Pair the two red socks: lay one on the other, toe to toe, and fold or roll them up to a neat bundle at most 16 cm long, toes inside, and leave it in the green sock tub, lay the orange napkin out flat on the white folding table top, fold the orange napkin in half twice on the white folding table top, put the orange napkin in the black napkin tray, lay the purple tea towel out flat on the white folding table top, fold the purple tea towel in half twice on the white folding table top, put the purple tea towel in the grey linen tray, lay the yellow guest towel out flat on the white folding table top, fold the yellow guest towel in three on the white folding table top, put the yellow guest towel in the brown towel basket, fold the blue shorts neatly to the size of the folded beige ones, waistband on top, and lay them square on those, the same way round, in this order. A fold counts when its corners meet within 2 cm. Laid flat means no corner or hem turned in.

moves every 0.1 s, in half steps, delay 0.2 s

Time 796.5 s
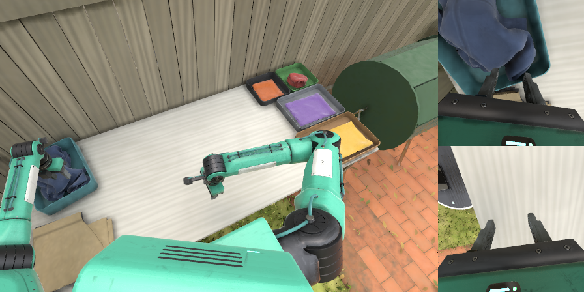C559 R491731333491600503456493590060e587669347 L333737350499600502600501504042e361678259

L508508492500534500500
L506508494500534500497
L506508494498534500500
L506508494498532500496
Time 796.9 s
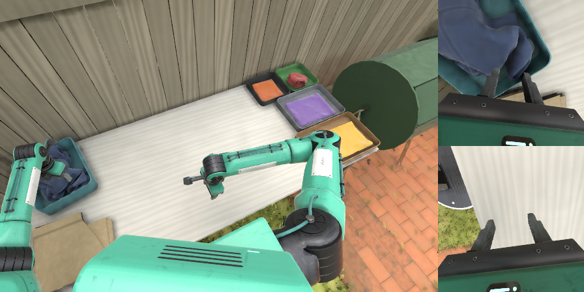C559 R491731333491600503456493590060e587669347 L334740349500600502598501479042e360679258

L508508494500532500500
L508508494500534500500
L508508494500534500500e498494504
L508508494500532500497
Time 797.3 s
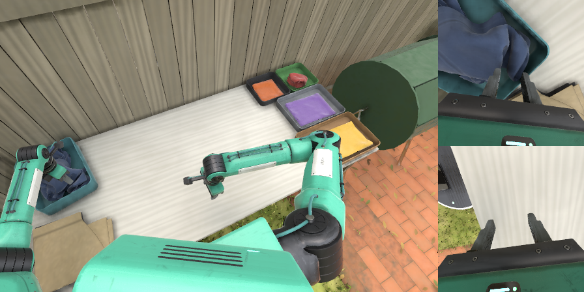C559 R491731333491600503456493590060e587669347 L336742348500600501590500456037e360679257

L506508494500532500500
L506508494498532500500
L504502496498520502500
hold
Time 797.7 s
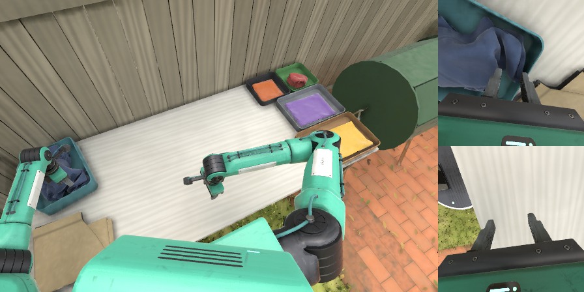C559 R491731333491600503456493590060e587669347 L337744347500600501576500435034e359679256

L502498496
hold
L500502498
L500524500
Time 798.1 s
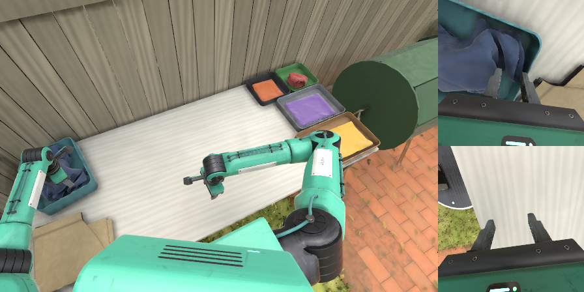C559 R491731333491600503456493590060e587669347 L337745347499600500572500431034e359679256

L500548500502500500503
L502556498
L504548498500500500478
L504530498
